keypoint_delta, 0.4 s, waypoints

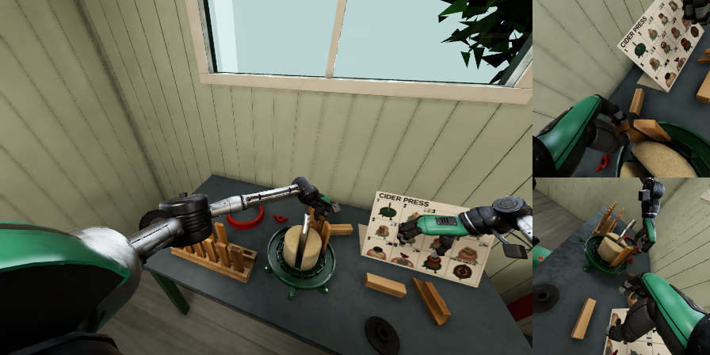R 466 499 324, 0 100 0, -86 0 51, 65, tips 15 6 124, 21 87 126, 4 87 126, -13 87 122, -27 89 109. L 208 540 481, 4 100 -2, -73 2 -69, 10, tips 15 -33 125, 24 -58 126, 7 -59 125, -10 -43 56, -22 -42 51. Base. Camera 771, 0 58 81, 100 0 0

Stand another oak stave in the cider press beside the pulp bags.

R500500500496500503504500498t500500500m500500500r500501500l500500500 L499502500495501495506501506t500505500i500494500m500495500r500500500l500500500
